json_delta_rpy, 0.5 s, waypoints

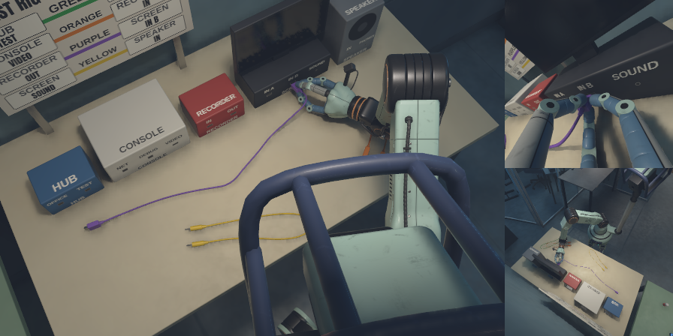R 502 -260 45, 95 26 -19, -6 -45 -89, 8, tips 0 -12 146, 9 5 146, -12 7 146. Base. Camera 11 304 1113, 34 -26 -90, -65 -76 -2

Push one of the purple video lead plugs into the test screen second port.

{"arm": {"position": {"x": 7.2, "y": -3.1, "z": -3.0}, "rotation": {"roll": 0.0, "pitch": 0.0, "yaw": -0.1}, "grip": 0.00, "thumb": {"thumb_x": -1.0, "thumb_y": 11.7, "thumb_z": -6.4}, "index": {"index_x": -11.0, "index_y": -6.3, "index_z": -7.0}, "middle": {"middle_x": 13.0, "middle_y": -11.0, "middle_z": -8.2}}, "base": {"forward": -0.2, "left": 0.0, "turn_left": 0.0}}
